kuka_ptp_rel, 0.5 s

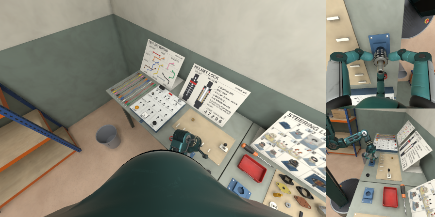R joints 22 -8 117 -34 -87 -126, 320 -161 64, 0 0 -100, -15 99 0, 40, tips 0 -28 136, 24 14 136, -25 14 136. Torso joints 749. Base. Camera 102 -2 833, 57 -1 -82, -2 -100 0

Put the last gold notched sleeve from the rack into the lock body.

PTP_REL {A1 -0.04, A2 3.42, A3 6.93, A4 0.06, A5 -8.29, A6 -6.05}
GRIP(31.3)
SET_thumb({thumb_x 0.0, thumb_y 2.1, thumb_z -0.1})
SET_index({index_x -3.9, index_y -2.1, index_z -0.3})
SET_middle({middle_x 4.2, middle_y -2.3, middle_z -0.5})
